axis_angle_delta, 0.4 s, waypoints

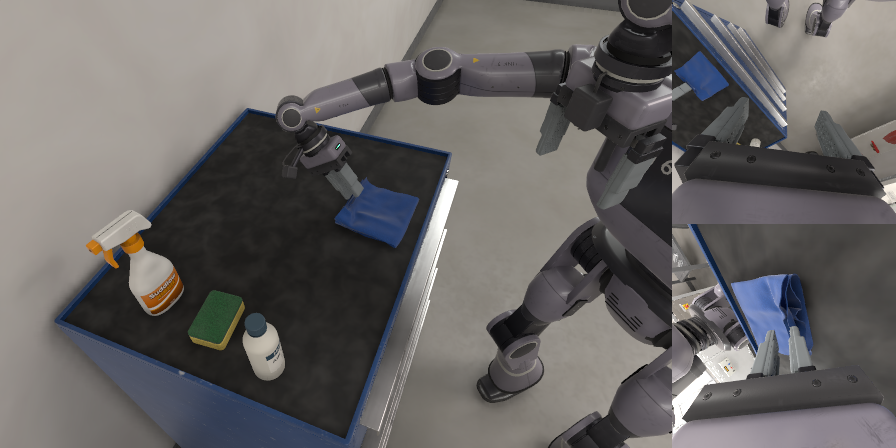R 470 -422 916, -42 45 -79, 48 -63 -61, 19. L 338 -49 1228, 0 0 -100, 0 100 0, 94. Camera 756 213 1595, -24 -62 -75, -92 39 -3

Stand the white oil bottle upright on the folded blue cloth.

right position: 2.6 0.4 4.0; rotation: -0.75 -0.63 -0.19 23.0
left position: 0.0 0.0 0.0
